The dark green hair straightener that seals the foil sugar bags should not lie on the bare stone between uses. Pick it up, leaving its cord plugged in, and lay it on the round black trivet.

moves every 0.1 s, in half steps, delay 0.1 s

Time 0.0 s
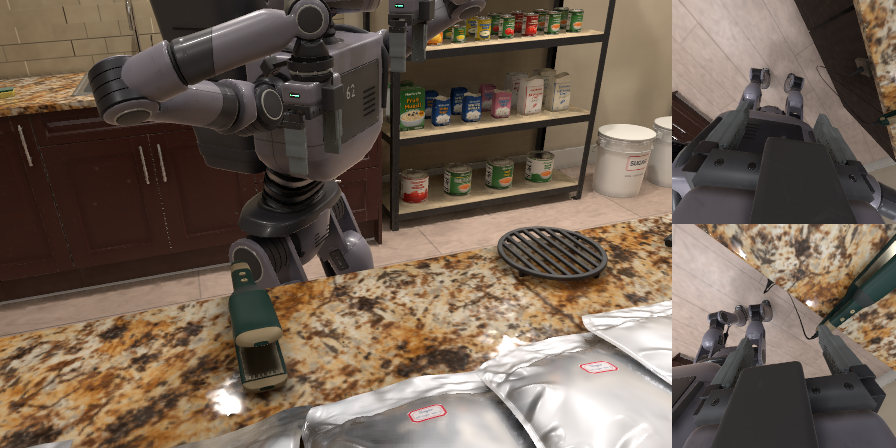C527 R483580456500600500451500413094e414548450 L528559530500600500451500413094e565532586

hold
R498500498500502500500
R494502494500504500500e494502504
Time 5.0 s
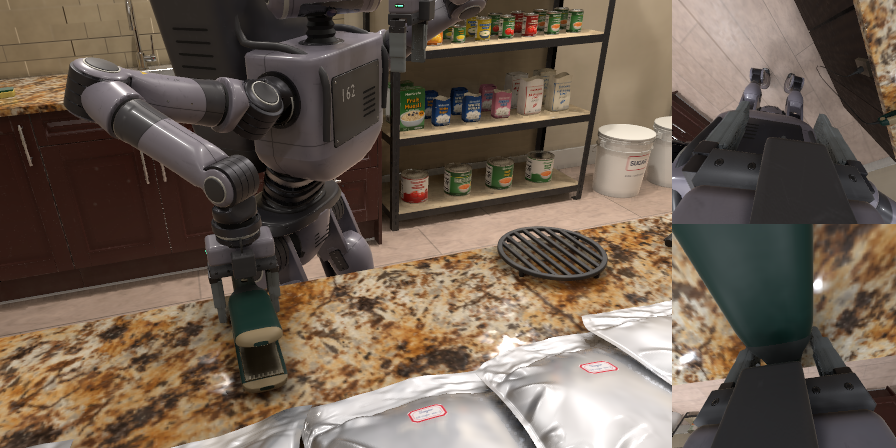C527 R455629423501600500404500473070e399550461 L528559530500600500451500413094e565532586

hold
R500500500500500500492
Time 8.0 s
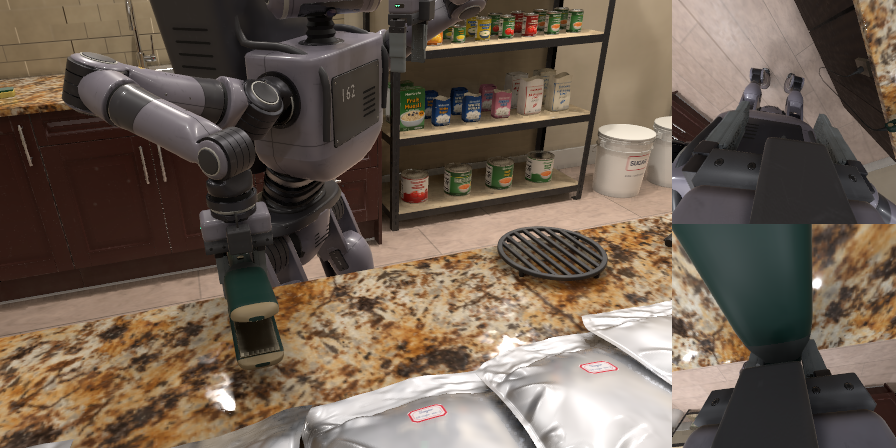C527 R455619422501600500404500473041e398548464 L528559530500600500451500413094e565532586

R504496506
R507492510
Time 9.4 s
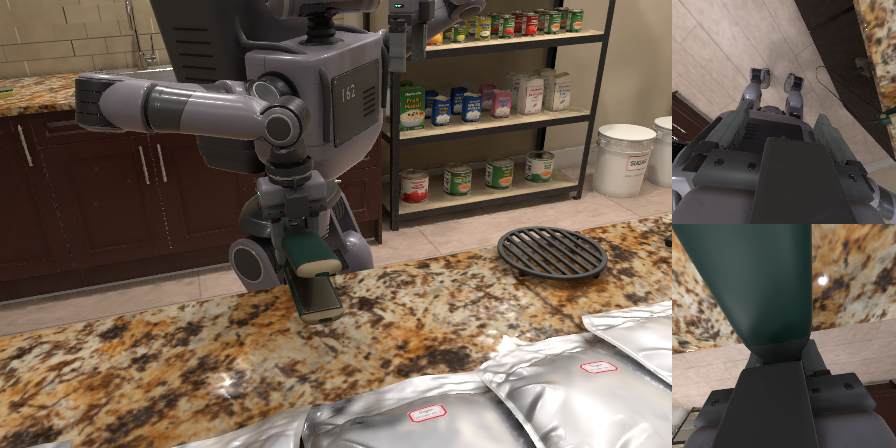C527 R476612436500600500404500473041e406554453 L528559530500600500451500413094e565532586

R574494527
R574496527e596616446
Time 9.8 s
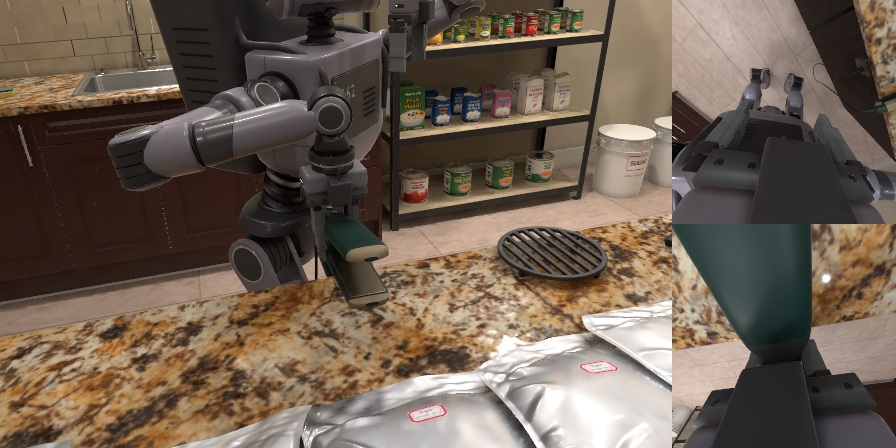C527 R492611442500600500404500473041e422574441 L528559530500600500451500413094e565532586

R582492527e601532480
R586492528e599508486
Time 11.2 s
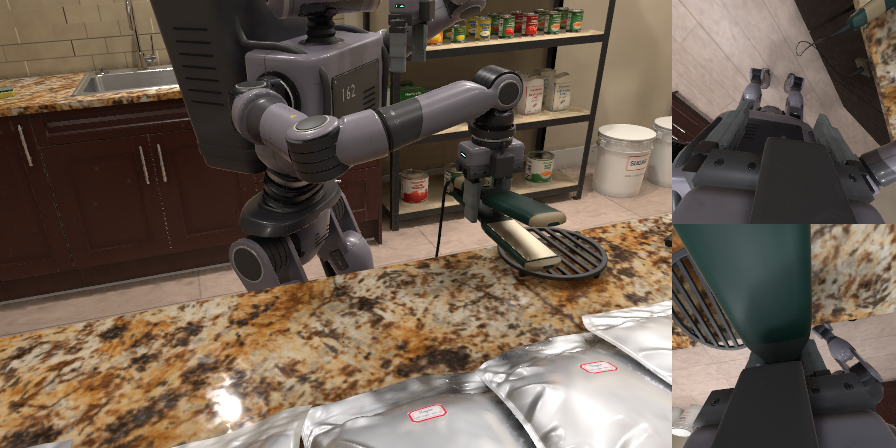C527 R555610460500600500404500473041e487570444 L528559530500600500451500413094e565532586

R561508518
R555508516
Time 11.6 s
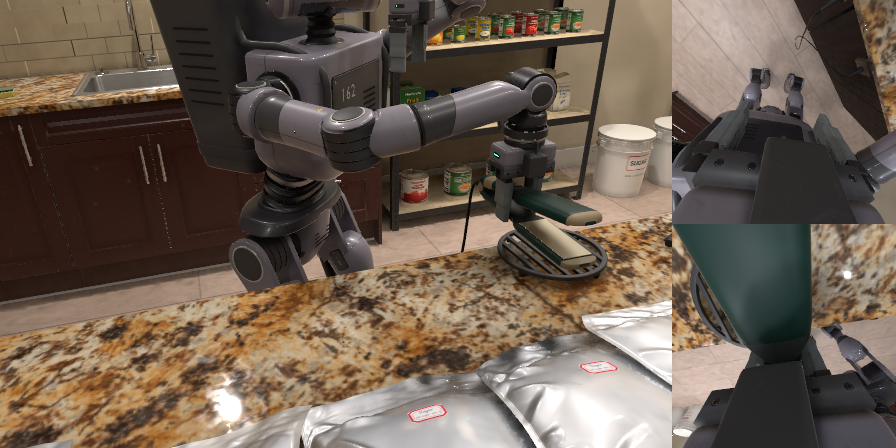C527 R569612464500600500404500473041e499570453 L528559530500600500451500413094e565532586

R540516509
R532518506
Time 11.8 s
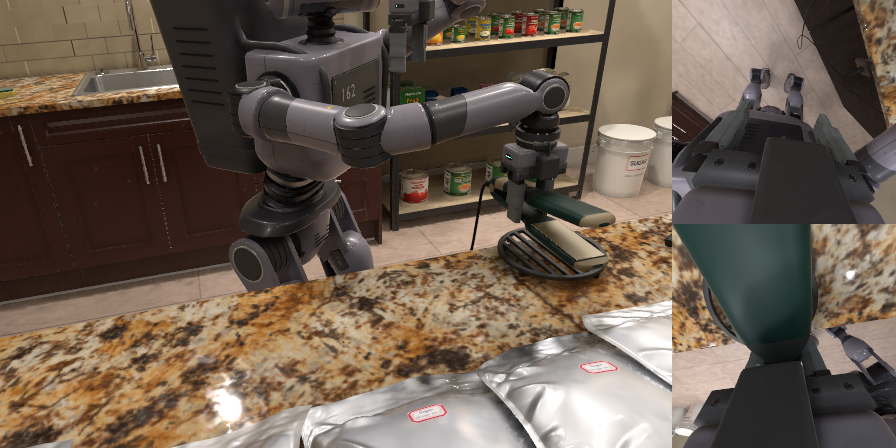C527 R574614465500600500404500473041e503570457 L528559530500600500451500413094e565532586

R524518506
R516516503
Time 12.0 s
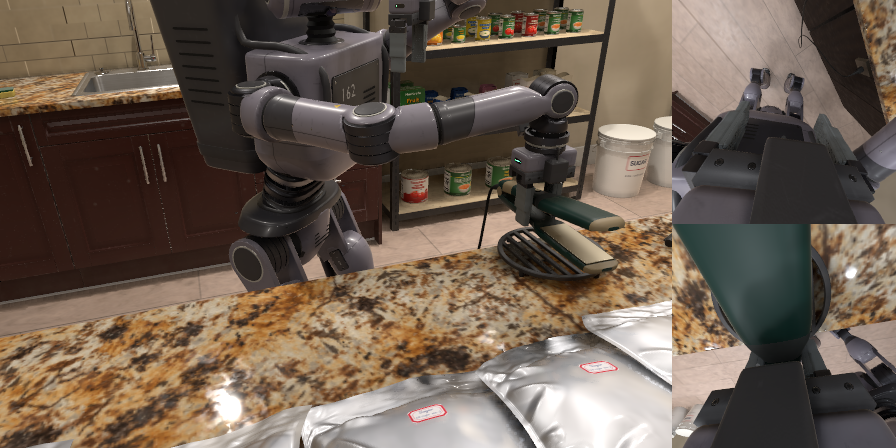C527 R578616466500600500404500473041e506571460 L528559530500600500451500413094e565532586

R508514503
R504510500
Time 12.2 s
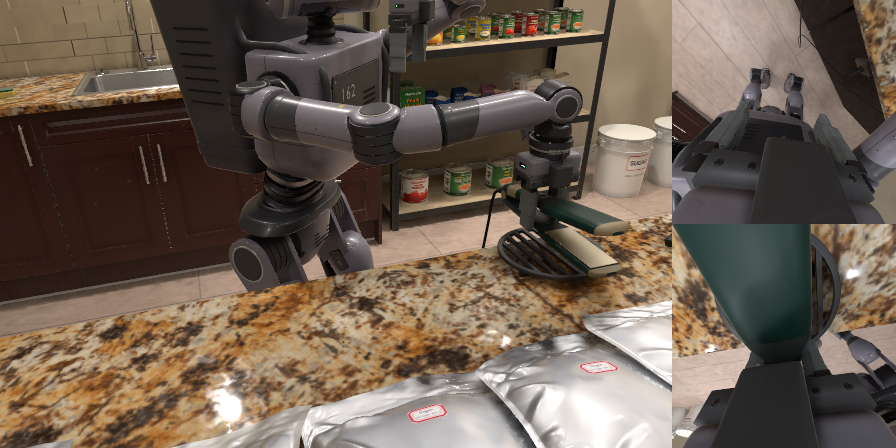C527 R580618466500600500404500473041e508572462 L528559530500600500451500413094e565532586

R502506500
hold
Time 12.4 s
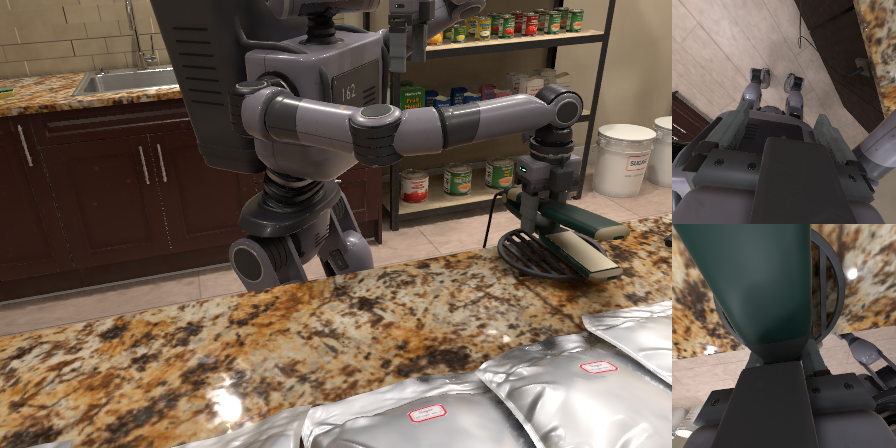C527 R580620466500600500404500473041e508572462 L528559530500600500451500413094e565532586

hold
hold
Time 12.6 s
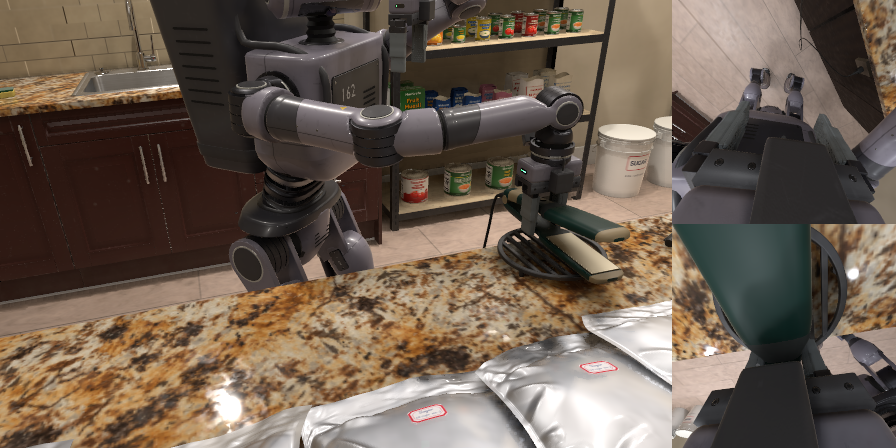C527 R580620466500600500404500473041e508573462 L528559530500600500451500413094e565532586

hold
hold
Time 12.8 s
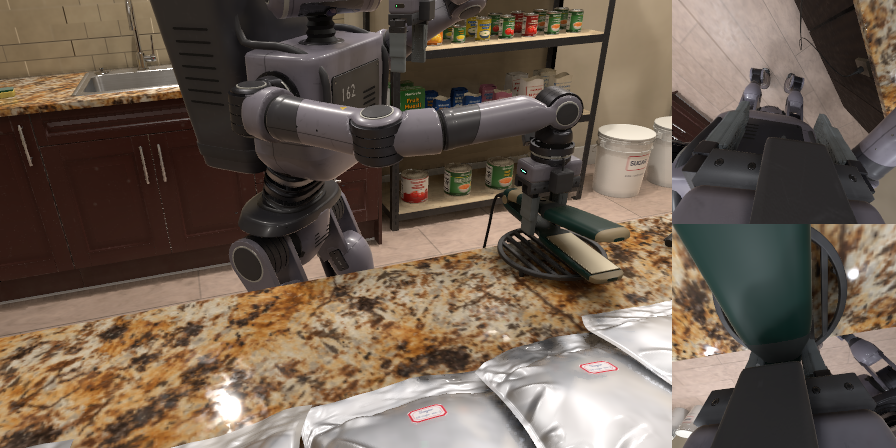C527 R580620466500600500404500473041e508573462 L528559530500600500451500413094e565532586

hold
hold
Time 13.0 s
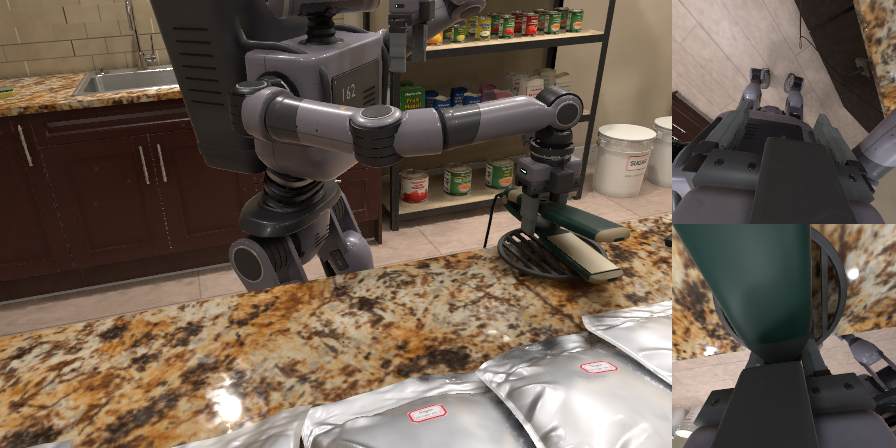C527 R580620466500600500404500473041e508573462 L528559530500600500451500413094e565532586

hold
hold
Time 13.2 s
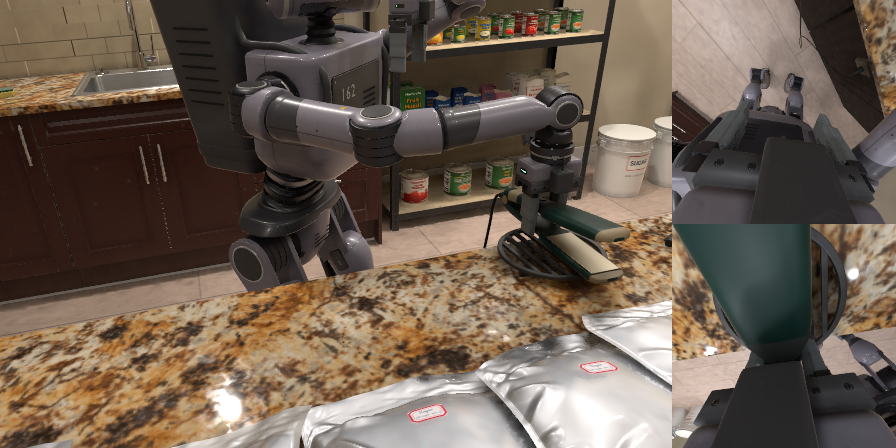C527 R580620466500600500404500473041e508573462 L528559530500600500451500413094e565532586

hold
hold
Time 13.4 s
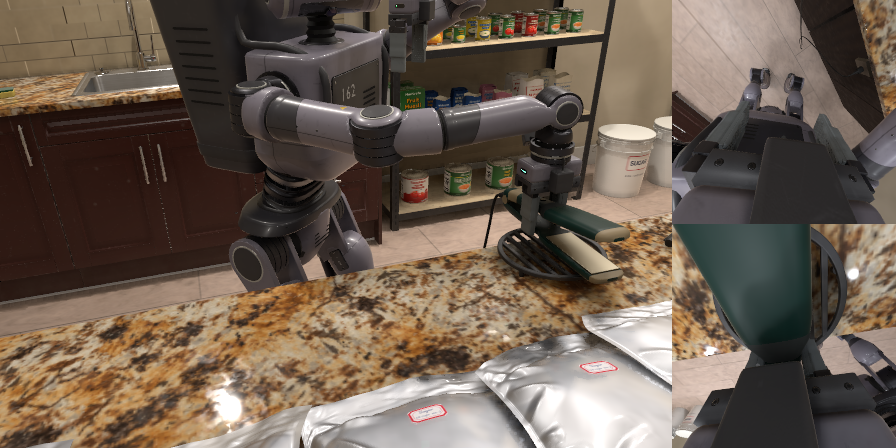C527 R580620466500600500404500473041e508573462 L528559530500600500451500413094e565532586

R500498498
R500498496
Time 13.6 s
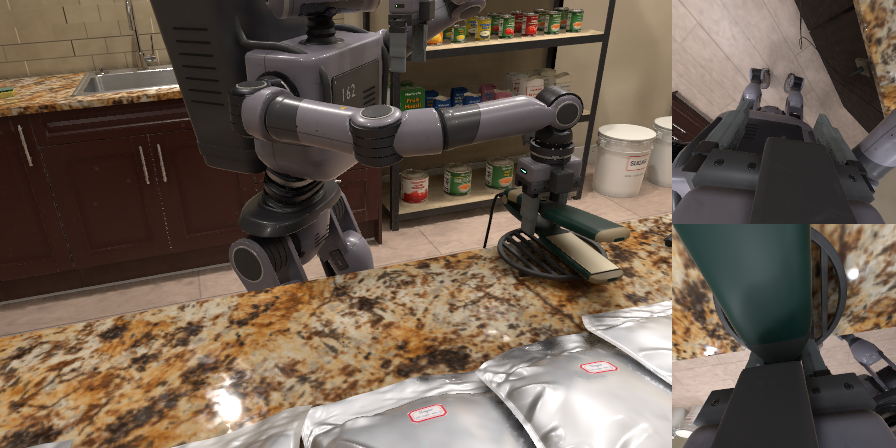C527 R580620466500600500404500473041e508573462 L528559530500600500451500413094e565532586

R500500494
R503502492498500500500
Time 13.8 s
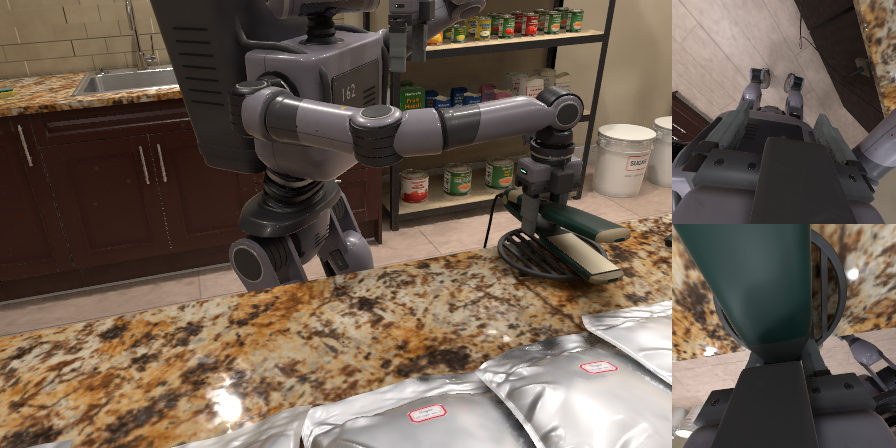C527 R580620466500600500404500473041e508573462 L528559530500600500451500413094e565532586

R503506492
R502508494
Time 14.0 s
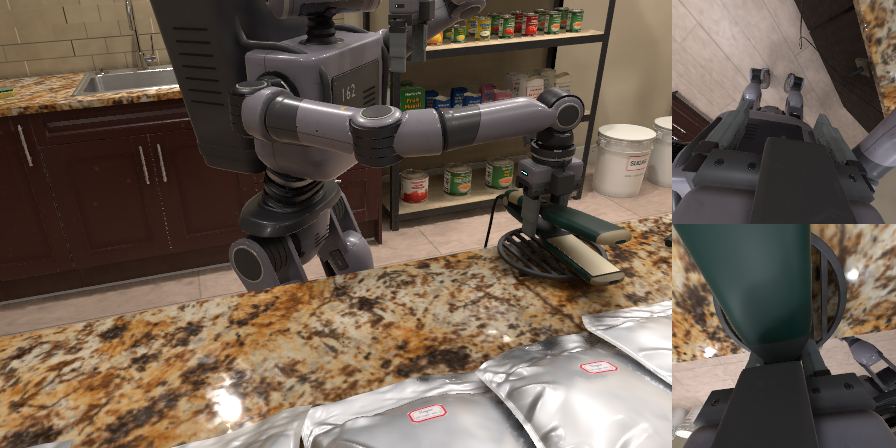C527 R581621465500600500404500473041e508573462 L528559530500600500451500413094e565532586

R502508494496500498500
R502508494
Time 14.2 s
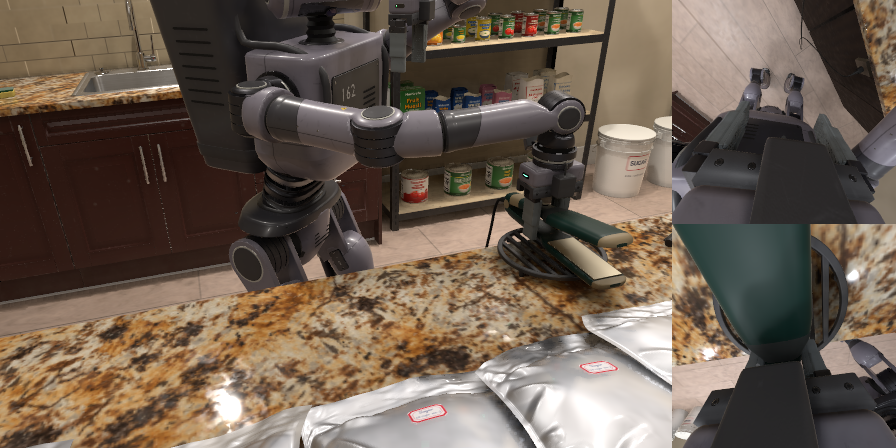C527 R581622464500600499404500473041e509573462 L528559530500600500451500413094e565532586

R500508496
R500506498
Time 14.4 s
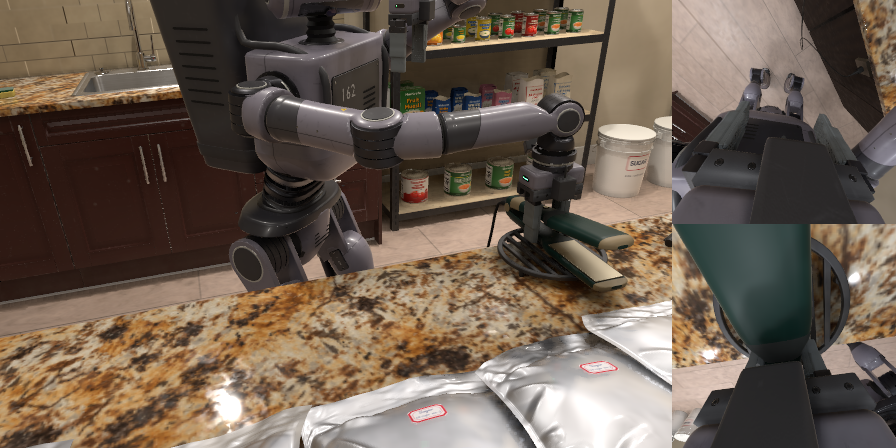C527 R581623463501600498404501473041e509574462 L528559530500600500451500413094e565532586

R500504500
R498504500
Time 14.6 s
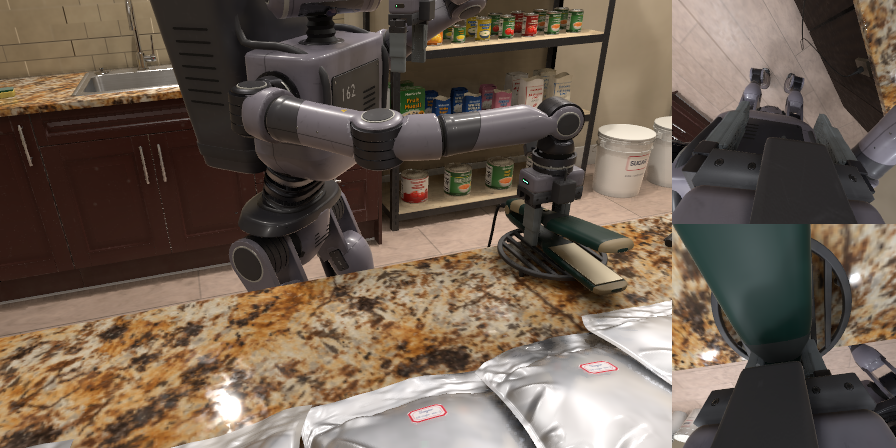C527 R581624463501600498404501473041e508574462 L528559530500600500451500413094e565532586

hold
hold
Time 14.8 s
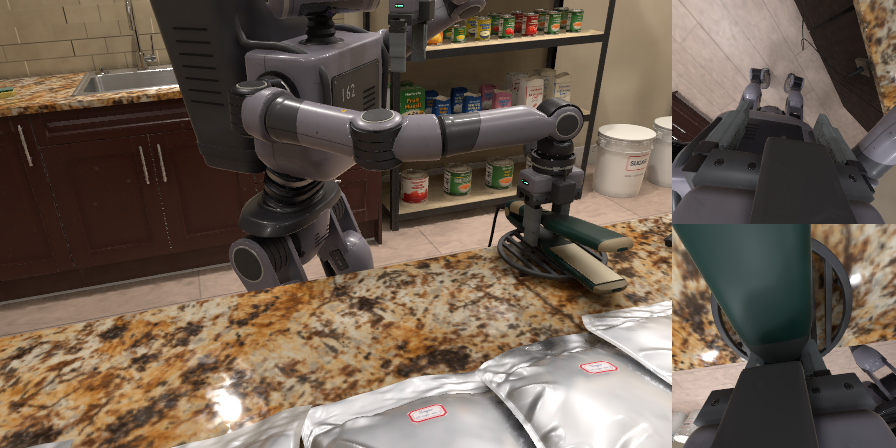C527 R581624463502600498404501473041e508574462 L528559530500600500451500413094e565532586

hold
hold
